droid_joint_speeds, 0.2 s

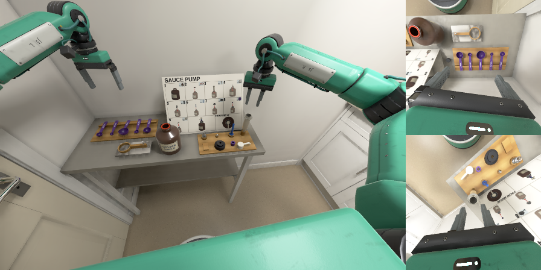R joints 98 53 -84 95 -84 101 -107, 609 -324 218, 0 0 -100, 50 86 0, 36. L joints 105 33 -87 65 -83 105 -162, 720 276 293, 0 0 -100, 26 97 0, 110. Torso joints 636. Camera 136 -15 548, 68 -12 -72, -18 -98 0

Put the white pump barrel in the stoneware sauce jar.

[-0.19, 0.06, -0.05, 0.06, -0.12, -0.18, -0.01, 0.62, 0.00, 0.00, 0.00, 0.00, 0.00, 0.00, 0.00, 0.00, 0.000]
